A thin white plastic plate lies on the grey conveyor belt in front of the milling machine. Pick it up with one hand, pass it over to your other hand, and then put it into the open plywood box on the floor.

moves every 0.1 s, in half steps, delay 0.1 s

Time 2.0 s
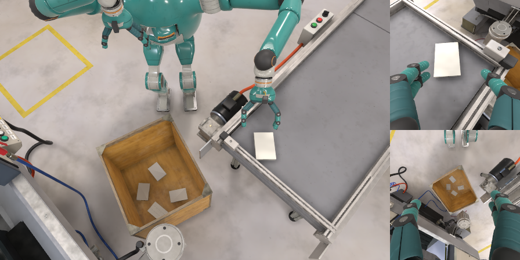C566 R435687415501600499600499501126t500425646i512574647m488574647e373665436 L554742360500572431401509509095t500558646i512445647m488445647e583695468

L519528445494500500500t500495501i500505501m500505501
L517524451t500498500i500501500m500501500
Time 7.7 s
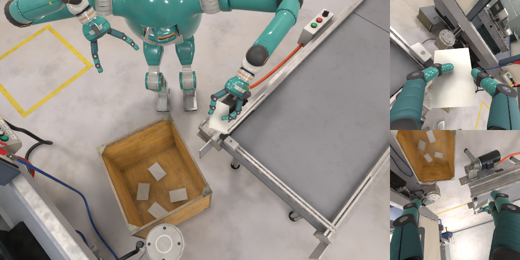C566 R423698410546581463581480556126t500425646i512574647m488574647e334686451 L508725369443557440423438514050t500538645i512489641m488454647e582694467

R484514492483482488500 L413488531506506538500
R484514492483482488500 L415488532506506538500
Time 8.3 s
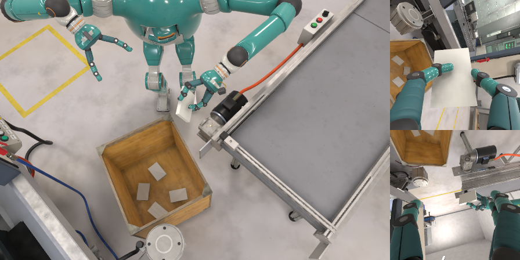C566 R419702408563566459566483573126t500425646i512574647m488574647e322692467 L482722378423534446453412512050t500538645i512489641m488454647e579696461

R486514493483482488500 L411488530505504535500
R484514492483482488500 L410490532506504536500e466478457
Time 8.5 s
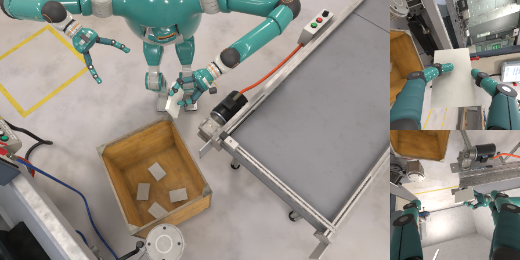C566 R418704407568561459560485578126t500425646i512574647m488574647e320693472 L472720382418524448466406511050t500538645i512489641m488454647e576693457

R484516492483482488500 L412488533506504538500e461494448
R486516493482482485500 L414494529506504538500e457506441
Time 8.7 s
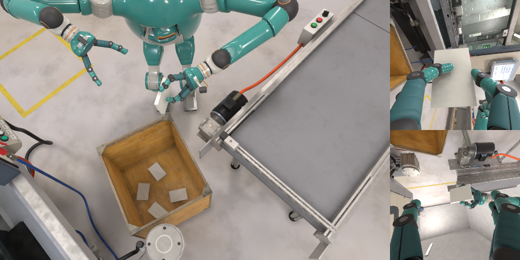C566 R416705406574555461554487583126t500425646i512574647m488574647e318693477 L462719385414513450480402509049t500538645i512489641m488453647e572692451

R486514493482482485500 L413488531506506538500e448514435
R484514492483484488500 L413490531506504536500
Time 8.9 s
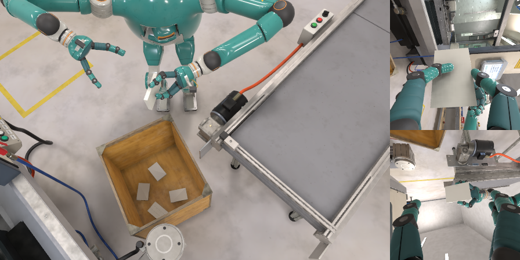C566 R415707405579548462548490587126t500425646i512574647m488574647e317693481 L453718389412502452494400507049t500538645i512489641m488453647e567694444

R486512493484486490500 L415488530505504535500
R487512494486486491500 L421490527505504534500
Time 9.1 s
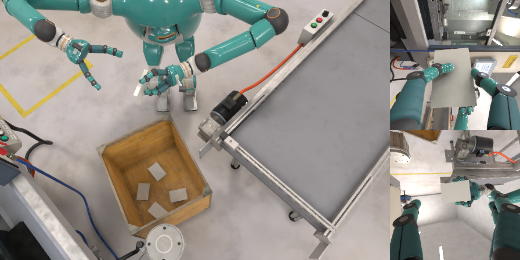C566 R413708404583543464542494591126t500425646i512574647m488574647e317692482 L443716392412492453507400504049t500538645i512489641m488453647e560697437

R489512494488488492500 L433490523505504529500e436530448
R493510495488490492500 L444492521502502524500e443526457
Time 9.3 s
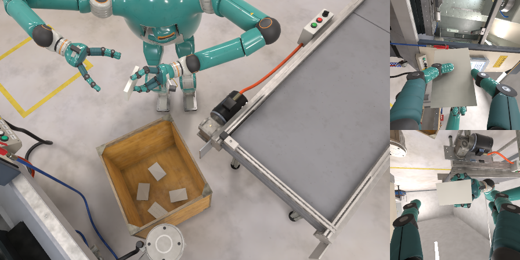C566 R412709404586538467537497593126t500425646i512574647m488574647e317693483 L435715395413482454520402502049t500538645i512489641m488453647e553700431

R494504498 L466494513502500513500
R498500499496498499500 L488496504501500504500
